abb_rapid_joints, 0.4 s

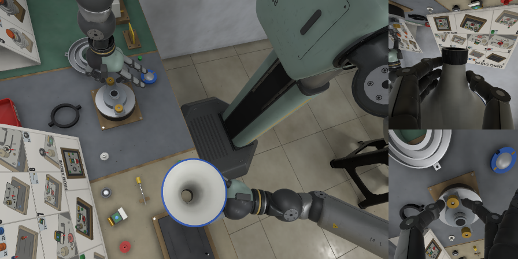R joints 97 25 -112 98 -70 4 -2, 520 -116 89, -1 0 -100, -96 26 1, 30, tips 0 -24 145, 23 102 130, 0 23 146, -23 96 135. L joints 23 90 -96 133 55 4 -44, 427 281 174, 89 -44 -12, 45 89 3, 38, tips 0 29 145, 23 -24 146, 0 -26 147, -23 -34 146. Torso joints 751. Base. Camera 550 296 766, -30 -26 -92, -92 35 20
T_ROB_R: MoveAbsJ [97.4,24.8,-112.2,97.8,-70.3,4.2,-2.4], vmax, fine, tool0;
T_ROB_R: g_MoveTo 29.5;
T_ROB_R: Set_thumb [0.0,-24.1,145.2];
T_ROB_R: Set_index [23.0,102.1,129.7];
T_ROB_R: Set_middle [0.0,23.1,146.5];
T_ROB_R: Set_ring [-23.0,95.6,135.1];
T_ROB_L: MoveAbsJ [22.8,89.6,-95.9,132.6,55.0,4.1,-44.0], vmax, fine, tool0;
T_ROB_L: g_MoveTo 38.0;
T_ROB_L: Set_thumb [0.0,29.3,144.6];
T_ROB_L: Set_index [23.0,-24.5,146.2];
T_ROB_L: Set_middle [0.0,-26.5,146.6];
T_ROB_L: Set_ring [-23.0,-33.5,146.2];
Set_torso [750.7];
Set_base [0.0,0.0,0.0];

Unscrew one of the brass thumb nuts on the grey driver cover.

T_ROB_R: MoveAbsJ [97.9,24.6,-113.0,97.8,-69.5,4.7,35.3], vmax, fine, tool0;
T_ROB_R: g_MoveTo 17.5;
T_ROB_R: Set_thumb [0.0,-16.8,145.2];
T_ROB_R: Set_index [23.0,102.6,129.5];
T_ROB_R: Set_middle [0.0,17.0,146.5];
T_ROB_R: Set_ring [-23.0,102.6,129.1];
T_ROB_L: g_MoveTo 23.2;
T_ROB_L: Set_thumb [0.0,19.8,142.1];
T_ROB_L: Set_index [23.0,-19.7,145.5];
T_ROB_L: Set_middle [0.0,-18.8,144.8];
T_ROB_L: Set_ring [-23.0,-28.8,145.6];
Set_base [0.1,0.1,0.0];
